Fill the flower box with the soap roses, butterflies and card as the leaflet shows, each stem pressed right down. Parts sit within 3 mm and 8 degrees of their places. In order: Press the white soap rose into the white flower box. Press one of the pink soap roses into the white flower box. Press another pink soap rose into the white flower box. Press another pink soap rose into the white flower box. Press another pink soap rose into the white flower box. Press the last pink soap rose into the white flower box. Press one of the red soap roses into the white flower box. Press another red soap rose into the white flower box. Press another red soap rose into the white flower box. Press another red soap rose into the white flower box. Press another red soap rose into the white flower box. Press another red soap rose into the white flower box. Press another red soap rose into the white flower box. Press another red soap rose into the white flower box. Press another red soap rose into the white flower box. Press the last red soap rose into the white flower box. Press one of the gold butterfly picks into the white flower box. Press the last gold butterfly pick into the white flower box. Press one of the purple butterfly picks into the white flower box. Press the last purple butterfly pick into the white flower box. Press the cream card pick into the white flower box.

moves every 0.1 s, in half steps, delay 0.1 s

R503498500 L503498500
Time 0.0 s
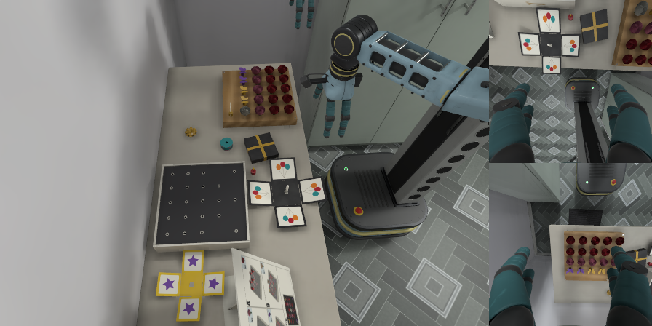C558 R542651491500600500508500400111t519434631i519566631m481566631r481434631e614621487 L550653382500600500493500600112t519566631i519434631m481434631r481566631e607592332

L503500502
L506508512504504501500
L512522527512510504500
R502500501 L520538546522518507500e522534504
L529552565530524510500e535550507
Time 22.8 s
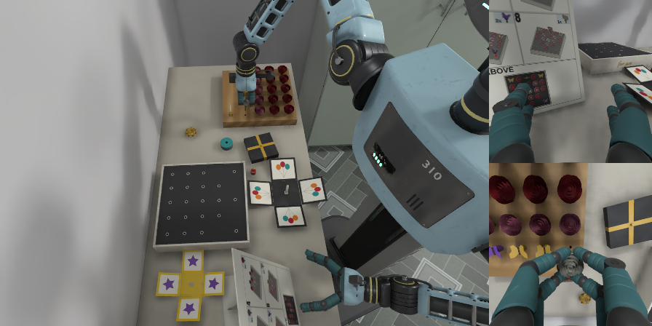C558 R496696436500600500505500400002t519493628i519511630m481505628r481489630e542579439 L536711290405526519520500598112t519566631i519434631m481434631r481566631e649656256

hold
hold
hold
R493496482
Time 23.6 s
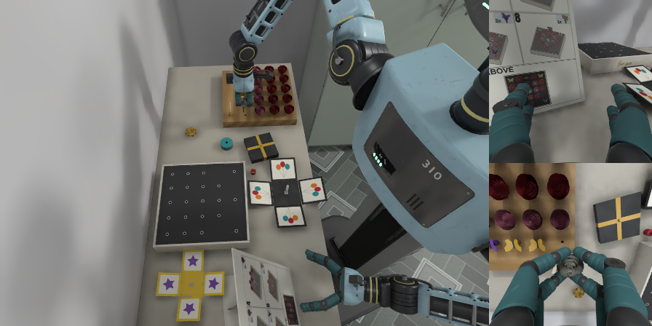C558 R493694429500600500505500400002t519493628i519511630m481505628r481489630e541579438 L536711290405526519520500598112t519566631i519434631m481434631r481566631e649656256

R466490396
R467492389500500500500
R466494386
R465498385
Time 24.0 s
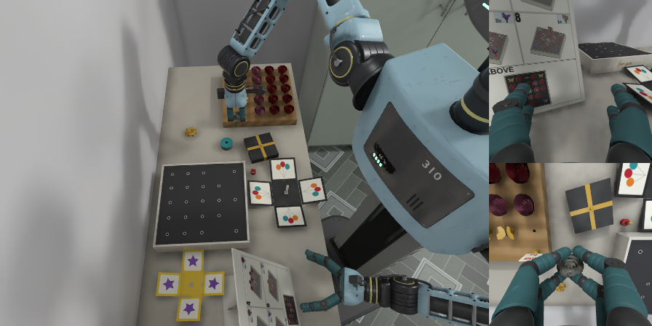C558 R487692411501600501505500400002t519493628i519511630m481505628r481489630e535583439 L536711290405526519520500598112t519566631i519434631m481434631r481566631e649656256

R463500386
R462502388
R463502391
R461502392
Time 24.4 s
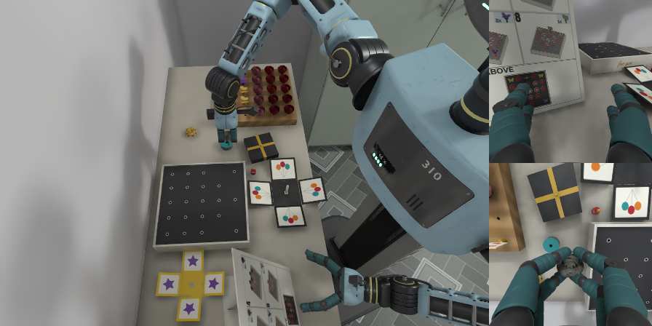C558 R480693389501600501505500400001t519493628i519511630m481504628r481489630e525604440 L536711290405526519520500598112t519566631i519434631m481434631r481566631e649656256

R461502392
R458502393
R460504394
R457506394
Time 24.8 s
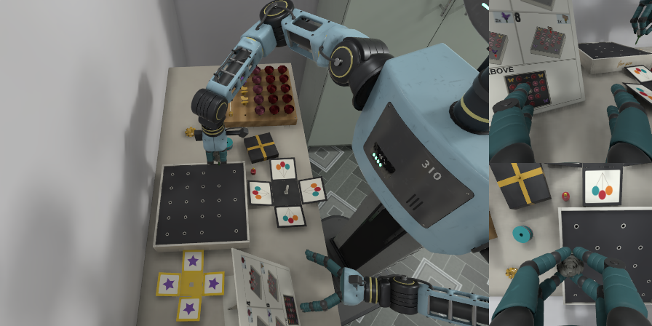C558 R474693373501600500505500400001t519493628i519511630m481504627r481489630e519625435 L536711290405526519520500598112t519566631i519434631m481434631r481566631e649656256

R459506396
R463506404
R469504416
R477504435
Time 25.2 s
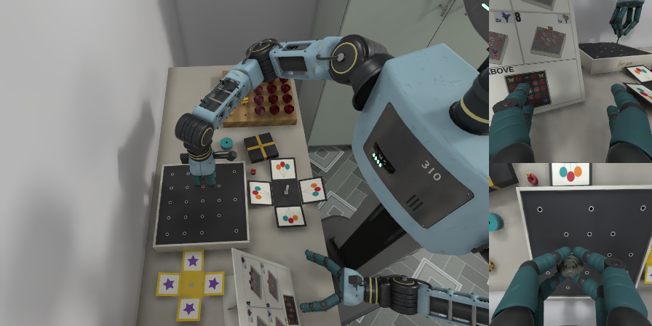C558 R467694355501600500505500400001t519493628i519511630m481504627r481489630e510642420 L536711289405526519520500598112t519566631i519434631m481434631r481566631e649656256

R482502454
R489502474
hold
R501500498
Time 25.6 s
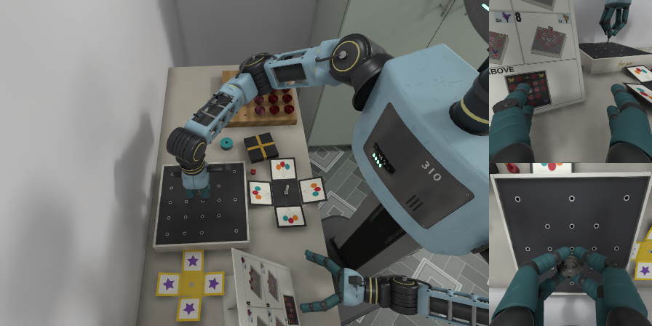C558 R463695347501600500505500400001t519493628i519511630m481504627r481489630e506646411 L536711289405526519520500598112t519566631i519434631m481434631r481566631e649656256

hold
hold
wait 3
R503500502
hold
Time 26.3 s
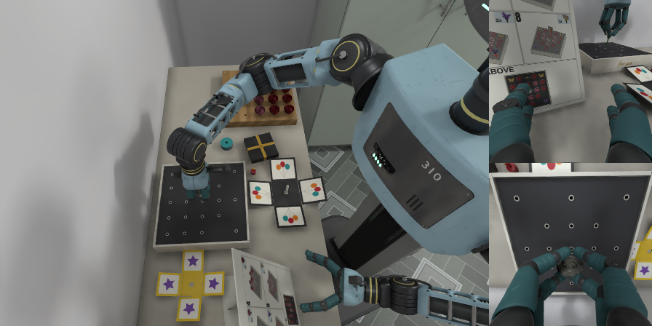C558 R463695347500600500505500400001t519493628i519511630m481504627r481489630e506646411 L536711289405526519520500598112t519566631i519434631m481434631r481566631e649656256

hold
R502498501
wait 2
R500502500
R500506497
R500508497
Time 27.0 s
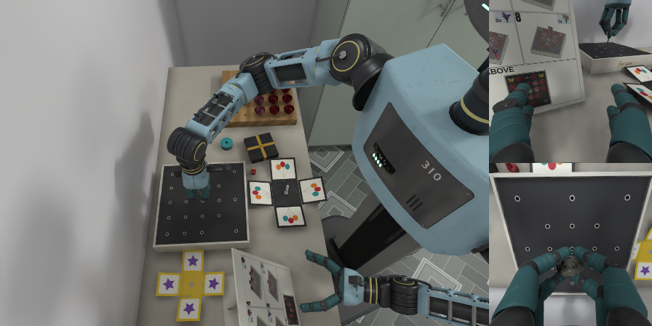C558 R463695348500600500505500400001t519493628i519511630m481504627r481489630e506646411 L536711289405526519520500598112t519566631i519434631m481434631r481566631e649656256

R501508496
R500508497
R501506498
R500504500
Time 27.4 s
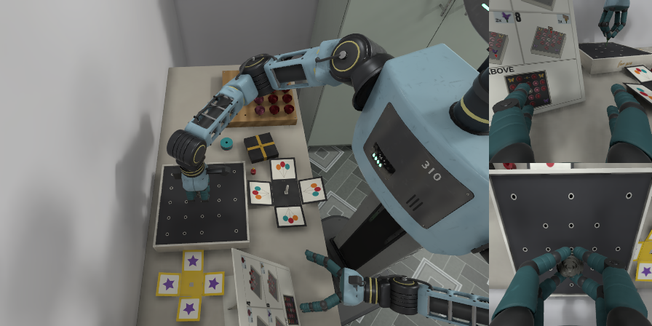C558 R463697347500600500505500400001t519493628i519511630m481504627r481489630e506647410 L536711289405526519520500598112t519566631i519434631m481434631r481566631e649656256

hold
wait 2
R503498500
R504502498
R506504499
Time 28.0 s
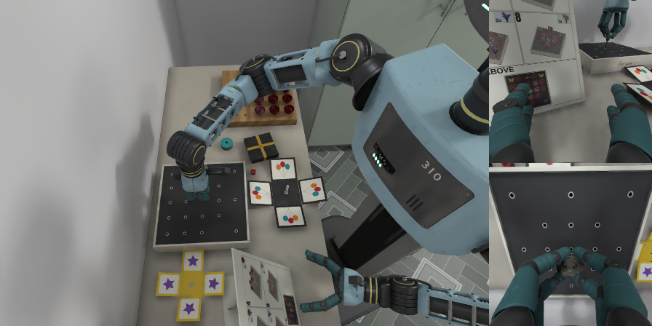C558 R463697347500600500505500400001t519493628i519511630m481504627r481489630e506647410 L536711289405526519520500598112t519566631i519434631m481434631r481566631e649656256

R506506499
R503508500
R502510501
R502510501
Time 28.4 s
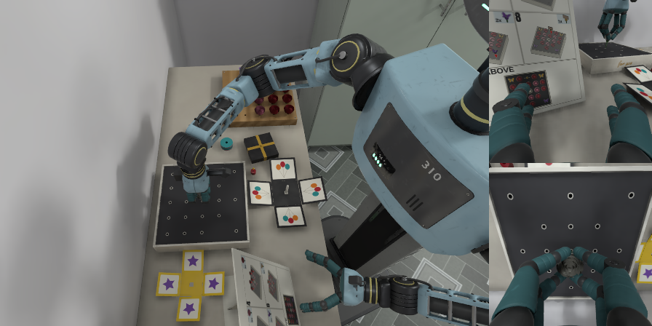C558 R463699347500600500505500400001t519493628i519511630m481504627r481489630e506647410 L536711289405526519520500598112t519566631i519434631m481434631r481566631e649656256

R502512501
R502512501
R502512501
R502510501
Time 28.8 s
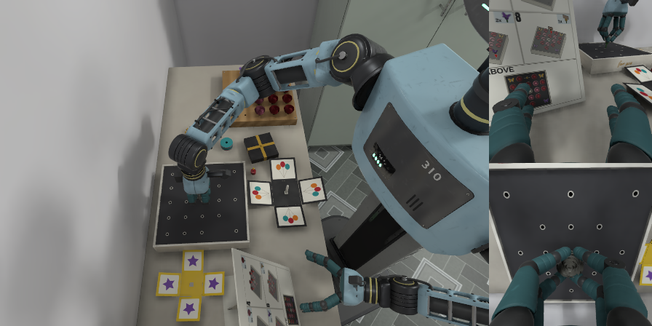C558 R463701347500600500505500400001t519493628i519511630m481504627r481489630e507648410 L536711289405526519520500598112t519566631i519434631m481434631r481566631e649656256

R502508501
R501508498
R501510498
R501510498
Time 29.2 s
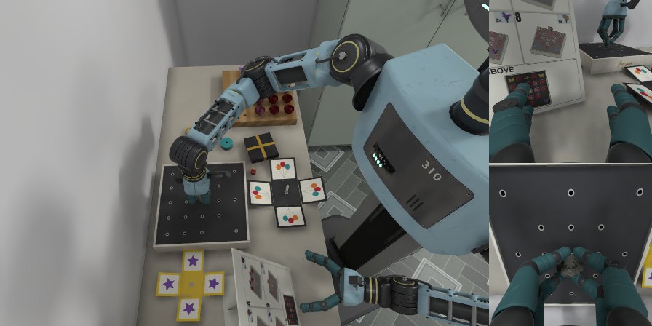C558 R463703347500600500505500400001t519493628i519511630m481504627r481489630e507648409 L536711289405526519520500598112t519566631i519434631m481434631r481566631e649656256

R502510501
R502510501
R502512501
R502512501
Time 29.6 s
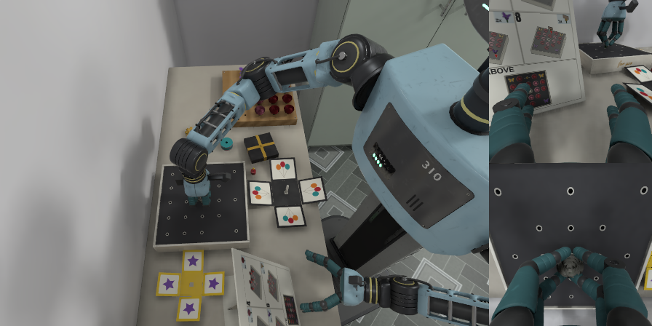C558 R463705347500600500505500400001t519494628i519511630m481504627r481489630e507649409 L536711289405526519520500598112t519566631i519434631m481434631r481566631e649656256

hold
R502504501
R502504501
Rt499501499
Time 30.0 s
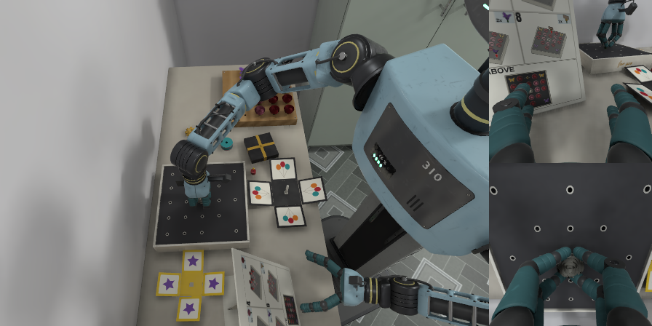C558 R463706347500600500505500400001t519494628i519511630m481504627r481489630e507649409 L536711289405526519520500598112t519566631i519434631m481434631r481566631e649656256

R502500501
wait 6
Rt500499500i500491496m500499499r500510495
Rt500492502i500501499m500508502r500500499
Rt500486503i500509501m500516503r500491500
Rt500486503i500510501m500517503r500489501
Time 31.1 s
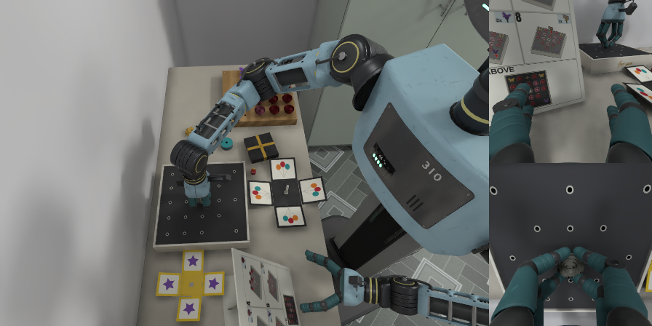C558 R463706347500600500505500400004t519491628i519512630m481505628r481489630e507649409 L536711289405526519520500598112t519566631i519434631m481434631r481566631e649656256

Rt500490502i500510501m500516503r500488501
Rt500496501i500506501r500494501
Ri500502500m500503500r500498500
Rt500501500m500499500
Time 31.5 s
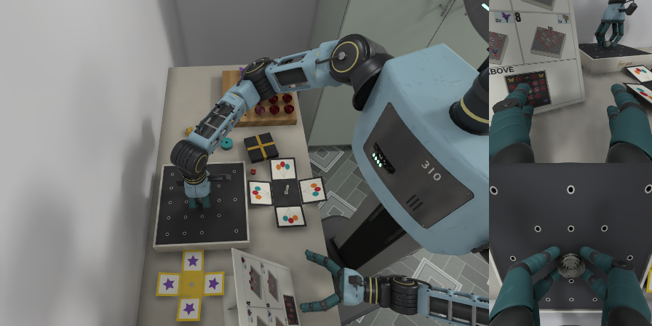C558 R463706347500600500505500400029t519477631i519523631m481524631r481477631e507649409 L536711289405526519520500598112t519566631i519434631m481434631r481566631e649656256

hold
Rm500498500
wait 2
R503490500
R503482500
R503470500
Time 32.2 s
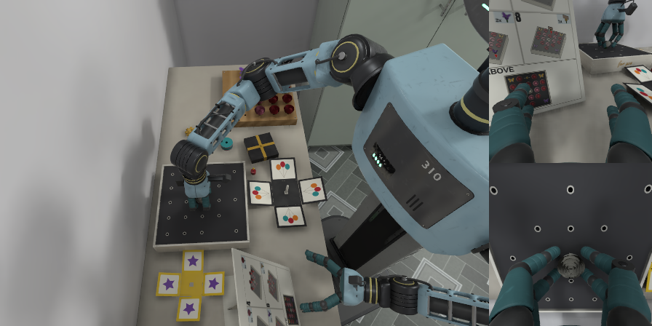C558 R463706347500600500505500400028t519478631i519522631m481522631r481478631e507649409 L536711289405526519520500598112t519566631i519434631m481434631r481566631e649656256

R501462498
R501458498
R502460497
R503470500
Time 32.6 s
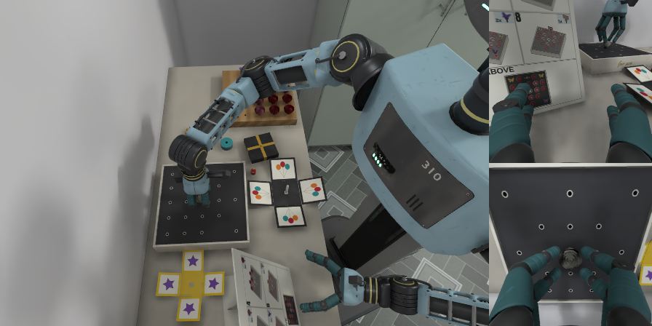C558 R463699347500600500505500400028t519478631i519522631m481522631r481478631e506647410 L536711289405526519520500598112t519566631i519434631m481434631r481566631e649656256

R503484500
hold
hold
R503500500499500502500
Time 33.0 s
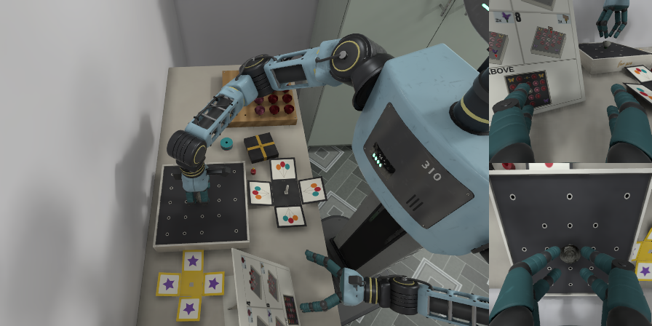C558 R463696347500600500505500400028t519478631i519522631m481522631r481478631e506647410 L536711289405526519520500598112t519566631i519434631m481434631r481566631e649656256

hold
hold
R507496510
R515496524
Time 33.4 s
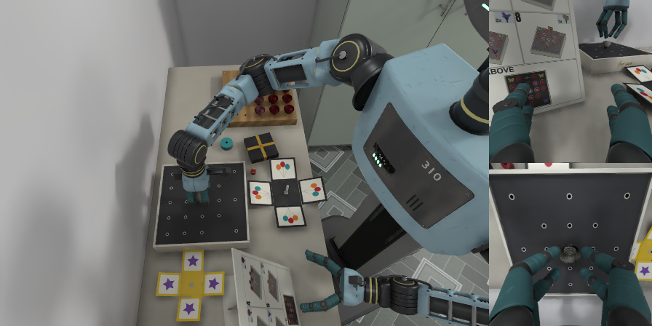C558 R463696347500600500505500400028t519478631i519522631m481522631r481478631e506647411 L536711289405526519520500598112t519566631i519434631m481434631r481566631e649656256

R524494541
R531496559
R537494576
R544494594
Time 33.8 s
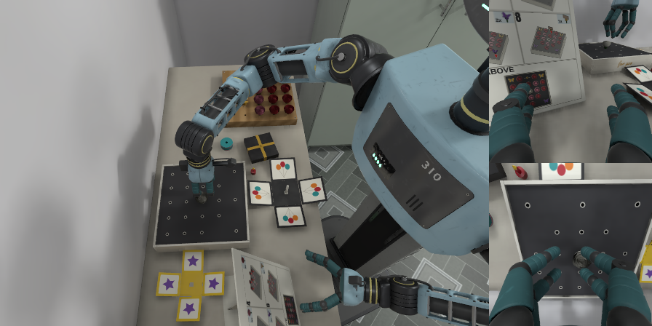C558 R467696354499600499505499400028t519478631i519522631m481522631r481478631e509644417 L536711289405526519520500598112t519566631i519434631m481434631r481566631e649656256

R554496604
R562498610
R566498611
R565494613
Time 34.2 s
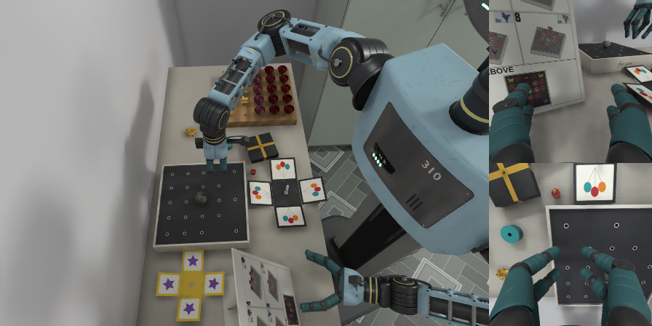C558 R476696372499600499505499400028t519478631i519522631m481522631r481478631e518630433 L536711290405526519520500598112t519566631i519434631m481434631r481566631e649656256

R563492611
R559488610e540318500
R555490612
R554494614
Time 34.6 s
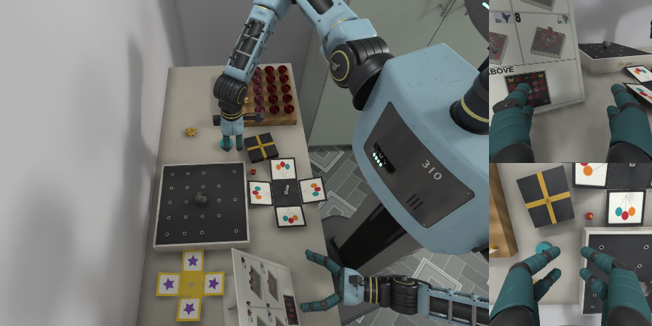C558 R488694394499600500505500400028t519478631i519522631m481522631r481478631e527591439 L536711289405526519520500598112t519566631i519434631m481434631r481566631e649656256

R555496615
R555494615501500498500
R555492615
R555492612
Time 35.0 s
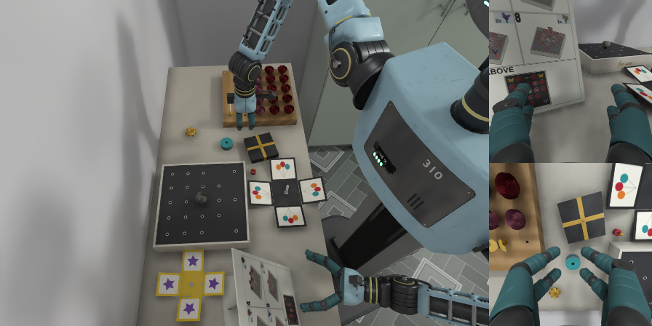C558 R497694415499600499505499400028t519478631i519522631m481522631r481478631e536576436 L536711290405526519520500598112t519566631i519434631m481434631r481566631e649656256

R554500604
R552512593
R543526573
R533536553
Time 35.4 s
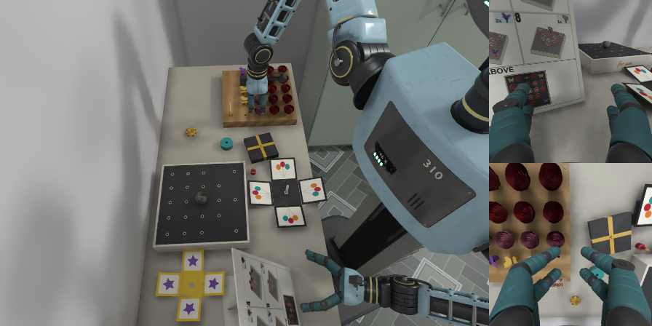C558 R505695430499600499505499400028t519478631i519522631m481522631r481478631e541573435 L536711290405526519520500598112t519566631i519434631m481434631r481566631e649656256

R520538530
R511532516
R505520504
hold
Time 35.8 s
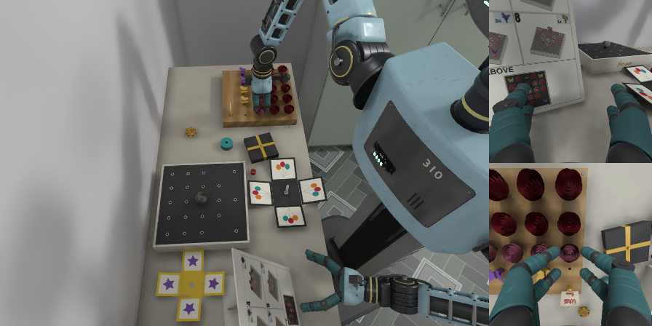C558 R509702436500600499505499400028t519478631i519522631m481522631r481478631e540577437 L536711290405526519520500598112t519566631i519434631m481434631r481566631e649656256

hold
hold
hold
hold
R500498497
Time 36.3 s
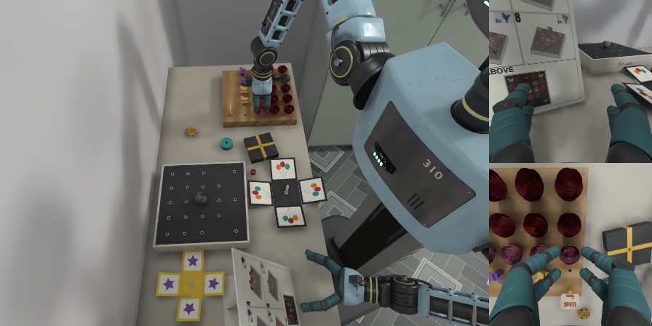C558 R509702436500600500505500400028t519478631i519522631m481522631r481478631e539577437 L536711290405526519520500598112t519566631i519434631m481434631r481566631e649656256

R498498496
hold
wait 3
R502504501
R503508502
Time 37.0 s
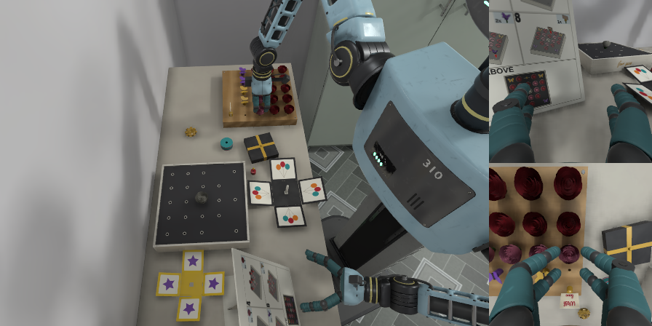C558 R508702435500600500505500400028t519478631i519522631m481522631r481478631e539577437 L536711290405526519520500598112t519566631i519434631m481434631r481566631e649656256

R503510502
R503512502
R502514501
R502514501
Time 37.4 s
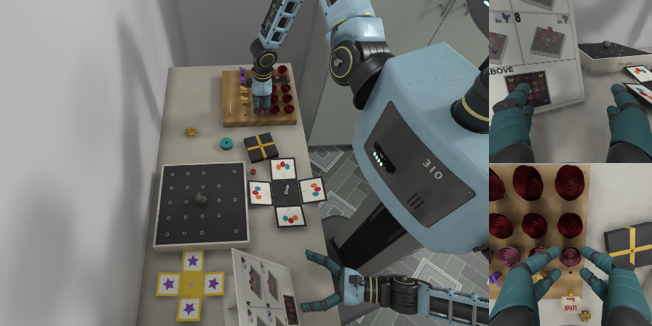C558 R509704436500600500505500400028t519478631i519522631m481522631r481478631e539578438 L536711290405526519520500598112t519566631i519434631m481434631r481566631e649656256

R501512498
R500512497
R500512497
R498512499
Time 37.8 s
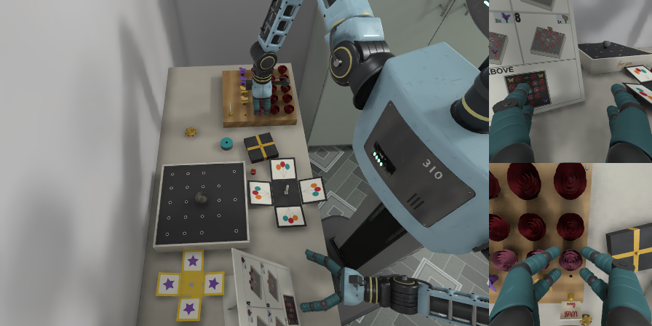C558 R509707436500600500505500400028t519478631i519522631m481522631r481478631e537581439 L536711290405526519520500598112t519566631i519434631m481434631r481566631e649656256

R500514500
R498514499
R501512498
hold
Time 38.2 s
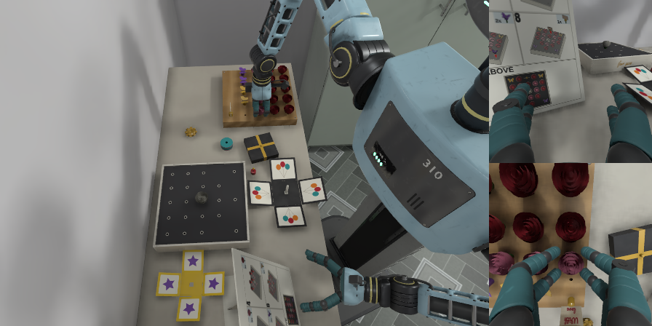C558 R509709436500600500505500400028t519478631i519522631m481522631r481478631e536583439 L536711290405526519520500598112t519566631i519434631m481434631r481566631e649656256

R501502498
hold
hold
Rt500505500i500496500m500495500r500504500
hold
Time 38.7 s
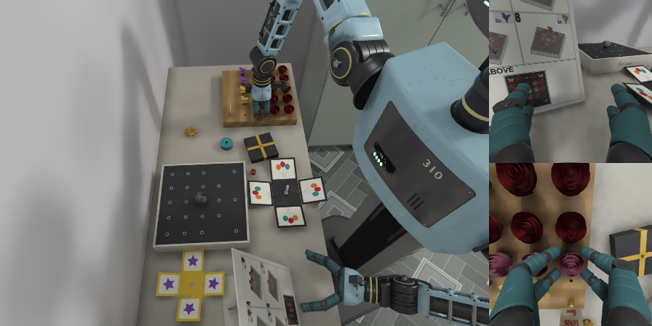C558 R509710436500600500505500400026t519479631i519522631m481521631r481478631e535583439 L536711290405526519520500598112t519566631i519434631m481434631r481566631e649656256

Rt500505500i500496500m500495500r500504500
Rt500506500i500496500m500495500r500504500
Rt500505500i500496500m500495500r500504500
Rt500506500i500496500m500495500r500504500
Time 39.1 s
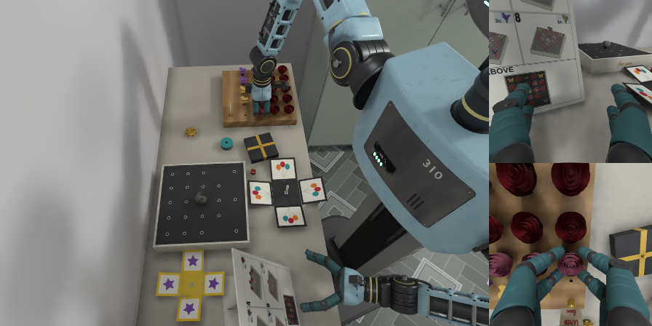C558 R509710436500600500505500400014t519486631i519517631m481515631r481483631e535583439 L536711290405526519520500598112t519566631i519434631m481434631r481566631e649656256

Rt499500500i500496501m500501500r500504501
Ri500501500r500504500
Rt500504498i500498499m500496498r500502499
Rt500509497i500492497m500488496r500506497
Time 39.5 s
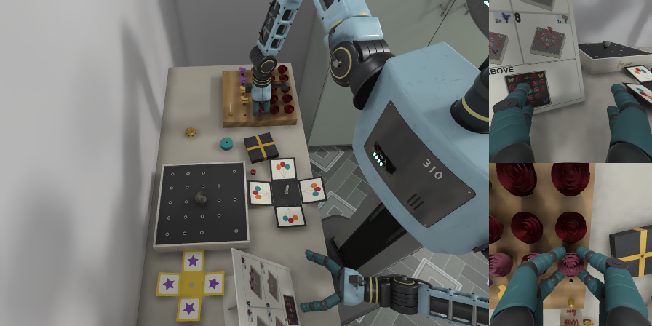C558 R509710436500600500505500400014t518486632i519516631m481516632r481486631e535583439 L536711290405526519520500598112t519566631i519434631m481434631r481566631e649656256

Rt500512496i500485494m500482493r500511495
Ri500485494r500512495
Rm500487495
Ri500492497r500507497
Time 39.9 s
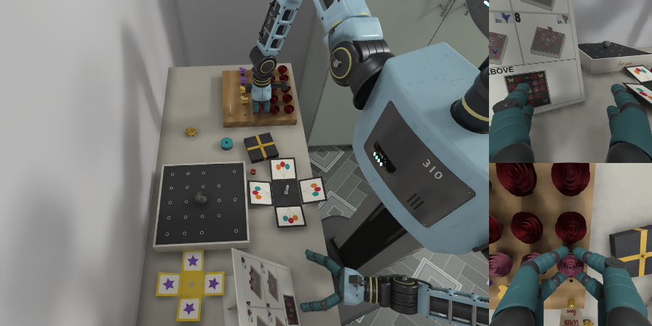C558 R509710436500600500505500400003t520490631i519509629m481511630r481492629e535583439 L536711290405526519520500598112t519566631i519434631m481434631r481566631e649656256

R501494498i500495498r500504498
R500486497i500497499r500502499
R498472499
R500456500
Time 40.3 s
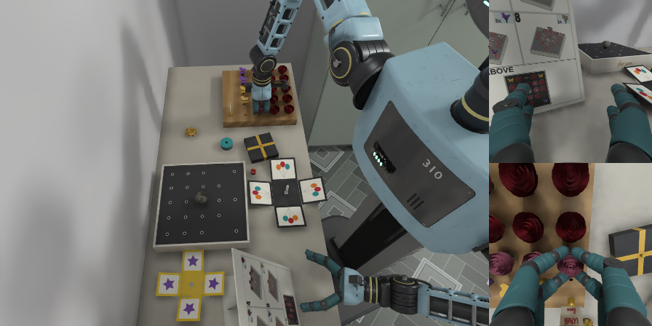C558 R509709436500600500505500400002t520490631i519508629m481511630r481493628e536583439 L536711290405526519520500598112t519566631i519434631m481434631r481566631e649656256

R498440499
R498424493t499509496i500495498m500487494
R488418476i500491496m500485494r500507497
R473420449t499510496i500490496r500508497
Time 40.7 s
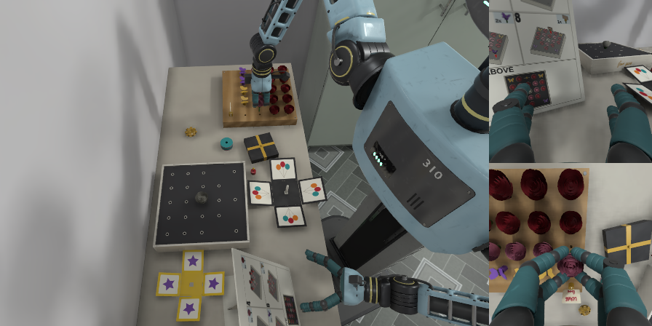C558 R508696435500600500505500400001t520491630i519508629m481511630r481493628e543573436 L536711290405526519520500598112t519566631i519434631m481434631r481566631e649656256

R458434423i500491496
R446454406t498511496
R442472395
R440488391i500491496m500484493r500508496e448518498
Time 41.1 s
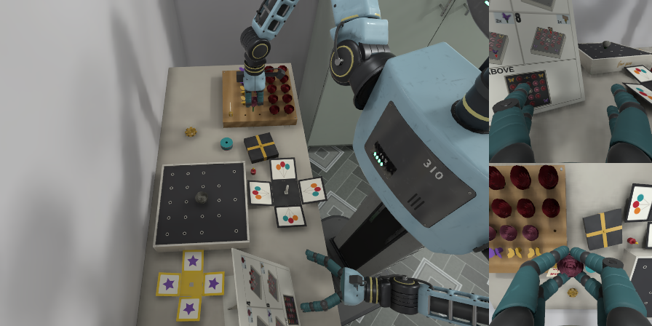C558 R499686421500600500505500400000t520491631i519507629m481511630r481494628e542569433 L536711289405526519520500598112t519566631i519434631m481434631r481566631e649656256

R439496388
R442502388
R443502386
R445504385
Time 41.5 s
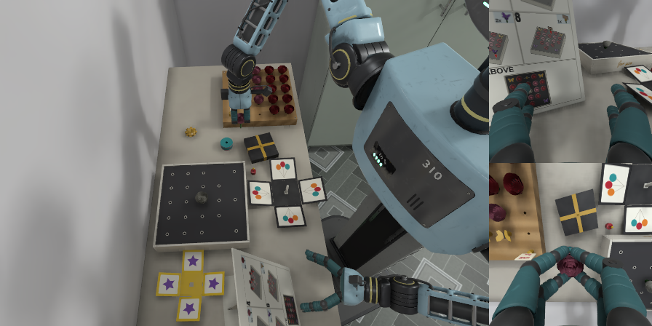C558 R490686404501600501505501400000t520491631i519507628m481510630r481494628e534574433 L536711290405526519520500598112t519566631i519434631m481434631r481566631e649656256

R449504396e442592516
R459502421
R470500444
R477500457
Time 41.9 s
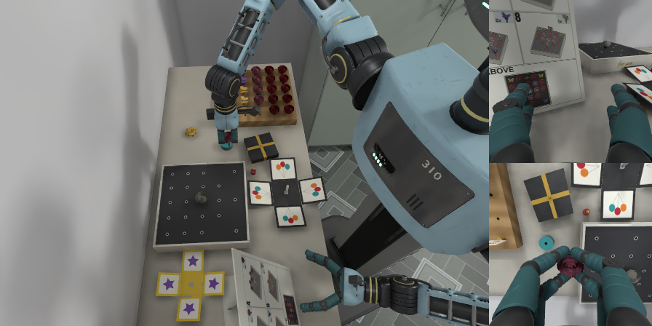C558 R481687386501600500505500400000t520491631i519507628m481510630r481494628e522592437 L536711289405526519520500598112t519566631i519434631m481434631r481566631e649656256

R479500459
R478500460499498502500e508668516
R473500459500502500500e517718498
R465502451
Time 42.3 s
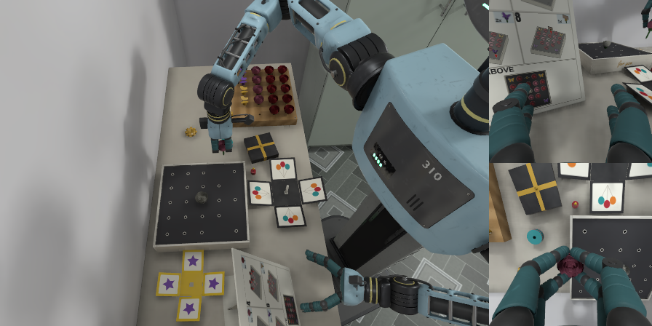C558 R478687380501600500506500400000t520491631i519507628m481510630r481495628e521607439 L536711289405526519520500598112t519566631i519434631m481434631r481566631e649656256

R457500427
R453498404
R448494390
R443492384
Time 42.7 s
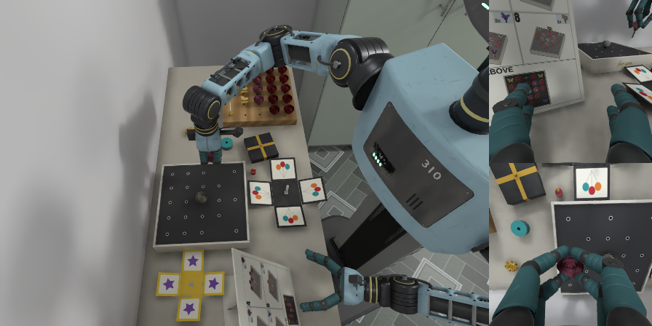C558 R469687366501600500504500400000t520491631i519507628m481510630r481495628e516642425 L536711290405526519520500598112t519566631i519434631m481434631r481566631e649656256

R439494385e428538387
R436498386
R437502389
R444510399
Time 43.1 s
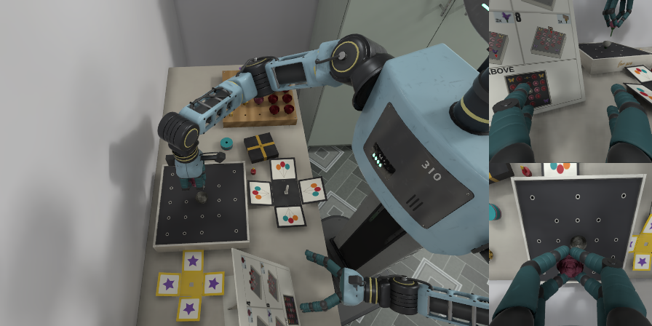C558 R459687349502600500504500400000t520491631i519507628m481510630r481495628e506648410 L536711289405526519520500598112t519566631i519434631m481434631r481566631e649656256

R453522416499498504500
R471534443
R485544466
R494542485
